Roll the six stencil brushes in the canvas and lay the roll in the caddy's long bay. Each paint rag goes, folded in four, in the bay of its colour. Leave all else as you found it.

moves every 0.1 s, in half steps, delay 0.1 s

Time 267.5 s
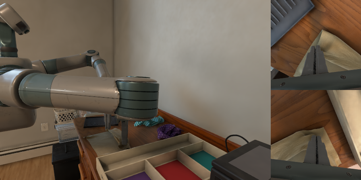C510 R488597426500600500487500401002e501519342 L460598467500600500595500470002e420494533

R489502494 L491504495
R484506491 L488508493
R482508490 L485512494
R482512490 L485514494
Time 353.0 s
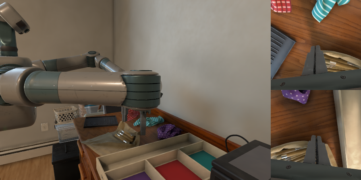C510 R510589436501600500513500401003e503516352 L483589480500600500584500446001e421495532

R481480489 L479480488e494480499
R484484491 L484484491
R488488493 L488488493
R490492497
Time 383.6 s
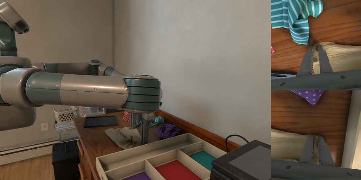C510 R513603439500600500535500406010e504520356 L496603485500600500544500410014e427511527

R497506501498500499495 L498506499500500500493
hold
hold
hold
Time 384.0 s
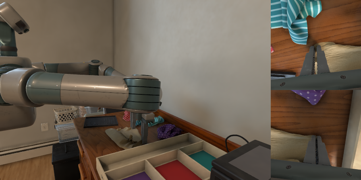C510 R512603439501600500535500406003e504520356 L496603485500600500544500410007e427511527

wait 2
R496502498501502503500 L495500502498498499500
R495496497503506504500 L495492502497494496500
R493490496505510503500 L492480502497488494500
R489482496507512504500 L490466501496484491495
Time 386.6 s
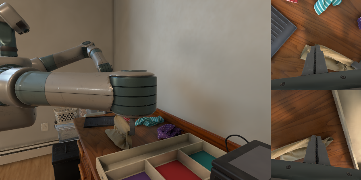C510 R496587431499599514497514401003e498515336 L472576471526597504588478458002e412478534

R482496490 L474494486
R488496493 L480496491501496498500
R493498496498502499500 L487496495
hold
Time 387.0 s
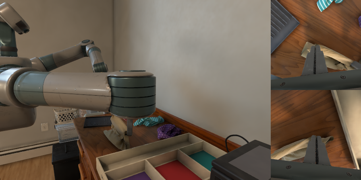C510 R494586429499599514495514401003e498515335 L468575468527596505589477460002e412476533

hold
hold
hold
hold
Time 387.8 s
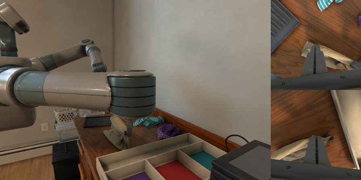C510 R494586429499599514495514401003e498515335 L468575468527596505589477460002e412476533

hold
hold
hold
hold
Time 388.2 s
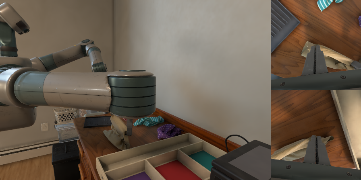C510 R494586429499599514495514401003e498515335 L468575468527596505589477460002e412476533

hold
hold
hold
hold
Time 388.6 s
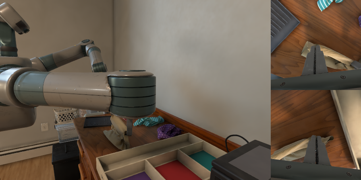C510 R494586429499599514495514401003e498515335 L468575468527596505589477460002e412476533

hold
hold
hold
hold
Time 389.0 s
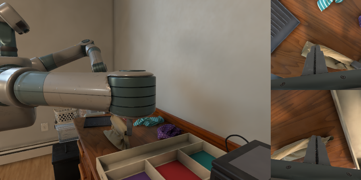C510 R494586429499599514495514401003e498515335 L468575468527596505589477460002e412476533

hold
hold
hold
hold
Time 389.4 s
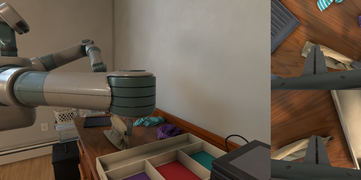C510 R494586429499599514495514401003e498515335 L468575468527596505589477460002e412476533

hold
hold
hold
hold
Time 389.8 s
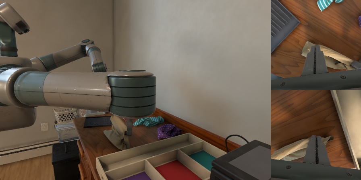C510 R494586429499599514495514401003e498515335 L468575468527596505589477460002e412476533

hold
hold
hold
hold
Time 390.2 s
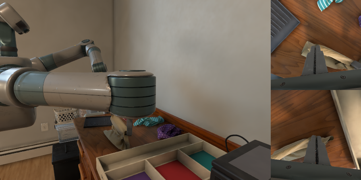C510 R494586429499599514495514401003e498515335 L468575468527596505589477460002e412476533

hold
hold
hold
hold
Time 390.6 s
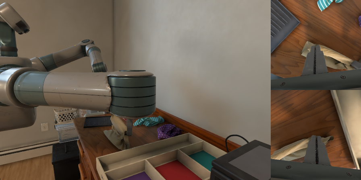C510 R494586429499599514495514401003e498515335 L468575468527596505589477460002e412476533

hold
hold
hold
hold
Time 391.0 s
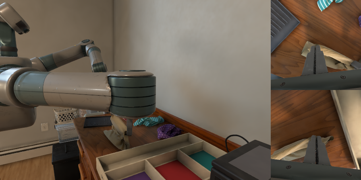C510 R494586429499599514495514401003e498515335 L468575468527596505589477460002e412476533

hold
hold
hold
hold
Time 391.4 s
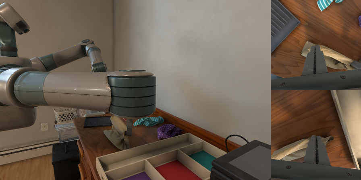C510 R494586429499599514495514401003e498515335 L468575468527596505589477460002e412476533

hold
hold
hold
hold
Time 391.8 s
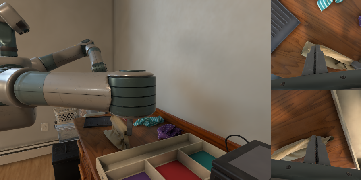C510 R494586429499599514495514401003e498515335 L468575468527596505589477460002e412476533

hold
R492498498 L491500500
R489500494 L485502494
R484500491499500502500e498494499 L476506489501500498500
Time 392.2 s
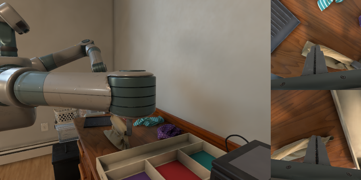C510 R493586429499599514495514401003e498515335 L467575468527596505589477460002e412476533

R479502488 L468508483502498496500
R474502488499500502500 L461514479502500496500
R473504487499500502500 L458516477502500496500e511498483
R475508487498500504500 L460522478e514502483
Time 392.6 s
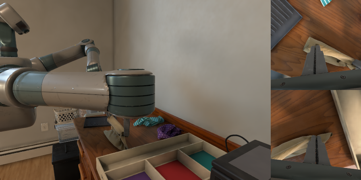C510 R489587427498599514495514401003e497514334 L462577465529596506589476460002e413476531

R476510485 L462526477
R478514486498500504500 L464532478498500499500
R478516486 L463536480
R479518488498498504500 L464538483
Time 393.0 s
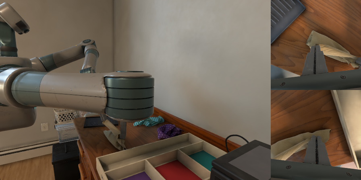C510 R485590424496599513494513401003e496516331 L455583460530595506588475460002e417478528

R481520489 L467538484
R482522490 L471540486
R484524491499500502500 L476542489e522532485
R488524493 L480542491e520526484
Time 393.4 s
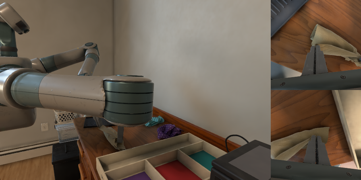C510 R482594422494599512495512401003e496518330 L450591457530595506588475461002e421483525

R491522495 L482538492e519530486
R493516496 L485528494e515536494
R495512497 L489522499e510540503
L493512501e504526505
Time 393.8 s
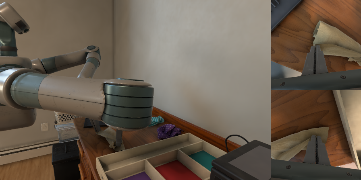C510 R481597422494599512495512401003e496519330 L448596456530595506588475460002e423487524

Le503516504
hold
hold
hold
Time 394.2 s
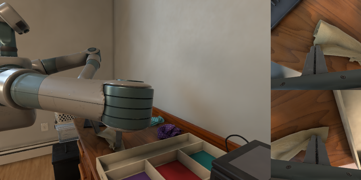C510 R481598422494599512495512401003e496520330 L448598455530595506588474460002e424490524

hold
hold
hold
hold
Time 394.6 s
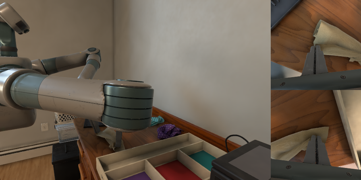C510 R481598422494599512495512401003e496520330 L448598455530595506588474460002e424490524

hold
hold
hold
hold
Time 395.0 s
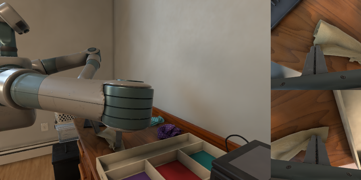C510 R481598422494599512495512401003e496520330 L447598455530595506588474460002e424491524

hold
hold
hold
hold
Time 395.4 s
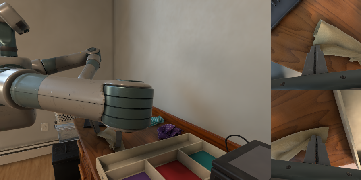C510 R481598422494599512495512401003e496520330 L447598455530595506588474460002e424491524

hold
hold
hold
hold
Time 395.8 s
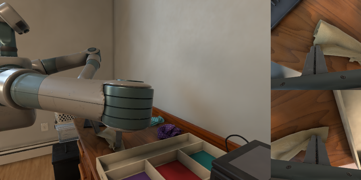C510 R481598422494599512495512401003e496520330 L447598455530595506588474460002e424491524

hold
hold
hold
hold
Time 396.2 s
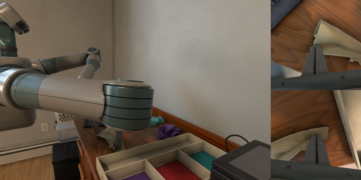C510 R481598422494599512495512401003e496520330 L447598455530595506588474460002e424491524

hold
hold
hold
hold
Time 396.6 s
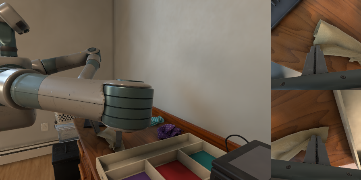C510 R481598422494599512495512401003e496520330 L447598455530595506588474460002e424491524

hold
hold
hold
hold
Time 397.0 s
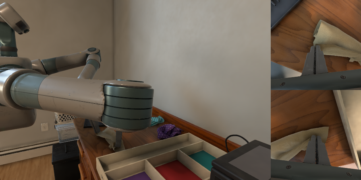C510 R481598422494599512495512401003e496520330 L447598455530595506588474460002e424491524

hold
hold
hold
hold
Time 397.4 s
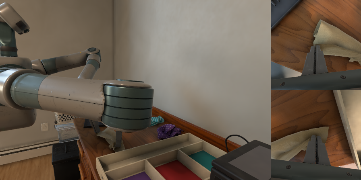C510 R481598422494599512495512401003e496520330 L447598455530595506588474460002e424491524

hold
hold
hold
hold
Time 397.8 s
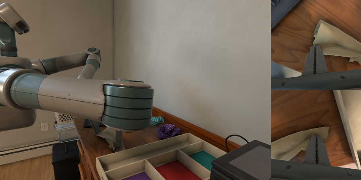C510 R481598422494599512495512401003e496520330 L447598455530595506588474460002e424491524

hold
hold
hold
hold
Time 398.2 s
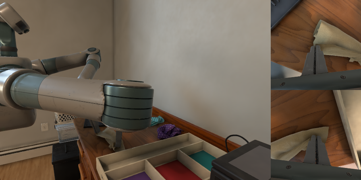C510 R481598422494599512495512401003e496520330 L447598455530595506588474460002e424491524

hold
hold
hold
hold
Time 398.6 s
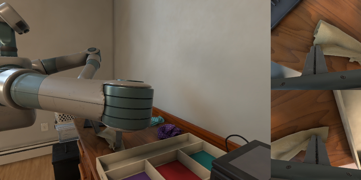C510 R481598422494599512495512401003e496520330 L447598455530595506588474460002e424491524

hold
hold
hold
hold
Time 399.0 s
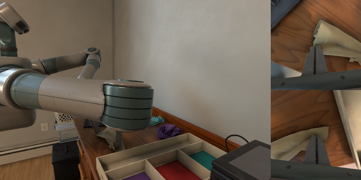C510 R481598422494599512495512401003e496520330 L447598455530595506588474460002e424491524

R500498500500500500523
hold
hold
hold
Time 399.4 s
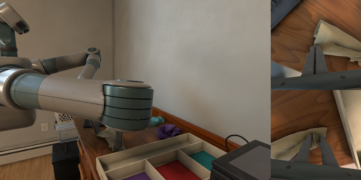C510 R481598421493599513495512401026e496520329 L447598456530595506588475460002e424490524

hold
hold
hold
hold
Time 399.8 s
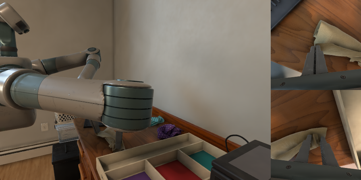C510 R481598421494599513495512401026e496520330 L447598456530595506588475460002e424490524

hold
R496484498498498499500
R497470494498494499500
R498458492499484497500
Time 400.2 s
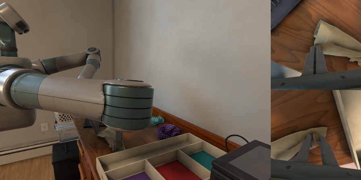C510 R481596421494599512497512401026e496519329 L447598456530595506588475460002e424490524

R499456490499476497500
R500460488499468497500
R502464488499464497500
R503472486497462496500
